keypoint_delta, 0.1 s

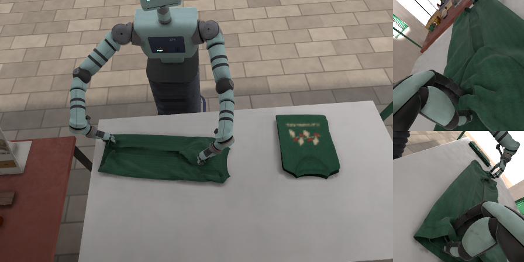R -517 1257 662, 1 100 1, 99 -1 -15, 25, tips 13 20 105, 18 58 105, 3 59 105. L -3 1240 538, 0 100 0, 91 0 41, 23, tips 13 -21 104, 19 -57 105, 3 -57 105. Base. Camera 1284, -3 87 50, 100 4 0

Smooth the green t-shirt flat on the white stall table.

R500500500494500501505500499t500497500i500504501m501502500 L500500500505500502495500498t500502500i499497500m500497501 B500500500
